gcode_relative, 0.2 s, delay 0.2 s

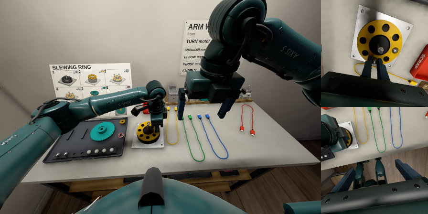R 327 -133 255, 0 0 -100, 0 -100 0, 110. L 439 -5 56, 0 0 -100, 100 4 0, 14. Base. Camera 113 -5 478, 75 -4 -66, -6 -100 0

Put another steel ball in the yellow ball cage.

T2 G91 G1 X0.0 Y0.0 Z0.0 A0.0 B0.0 C0.0 S29.5
